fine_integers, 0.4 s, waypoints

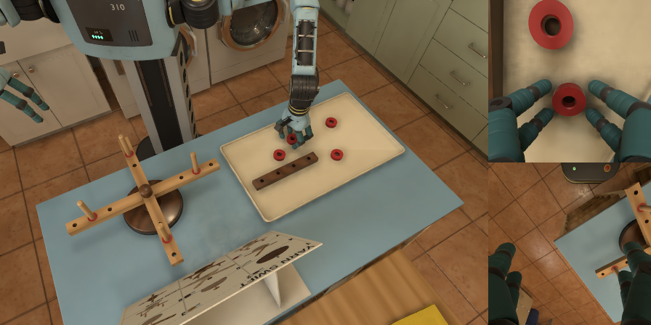R 411 -157 1106, 0 0 -100, 0 100 0, 112, tips 19 -66 131, 19 66 131, -19 66 131, -19 -66 131. L 224 521 821, 0 0 -100, -70 -71 0, 38, tips 19 27 131, 19 -27 131, -19 -27 131, -19 27 131. Base. Camera 903 401 1689, -55 -3 -83, -6 100 1
41094,-15654,110636,1,-31396,22,11170,1859,-6585,13115,1857,6570,13121,-1857,6570,13121,-1857,-6570,13121,22406,52109,82076,-29064,11900,25,3787,1853,2723,13084,1857,-2684,13149,-1857,-2703,13114,-1857,2703,13108,0,0,0

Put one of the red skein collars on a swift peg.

41083,-15656,110640,1,-31404,-4,11170,1859,-6583,13117,1857,6567,13123,-1857,6567,13122,-1857,-6567,13123,22415,52086,82063,-29060,11898,26,2148,1853,1939,13083,1857,-1669,13148,-1857,-1858,13112,-1857,1858,13106,-3,-2,-2
